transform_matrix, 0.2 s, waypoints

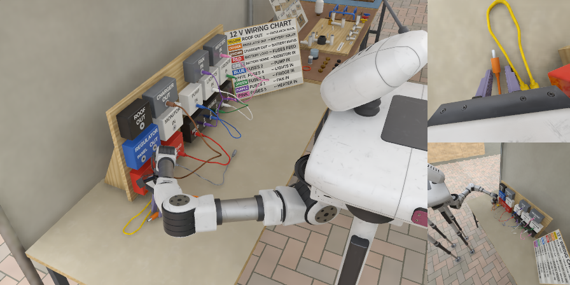R 778 23 16, 8 33 -94, 97 -23 0, 28. Base. Camera 116 751 1051, 39 -69 -61, -88 -46 -4
matrix: 0.217 0.973 0.075 0.778 0.917 -0.230 0.327 0.023 0.335 -0.002 -0.942 0.016; gripper: 0.028
base: 0.000 0.000 0.000

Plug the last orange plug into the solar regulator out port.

matrix: 0.230 0.969 0.088 0.777 0.898 -0.247 0.365 0.028 0.376 -0.005 -0.927 0.016
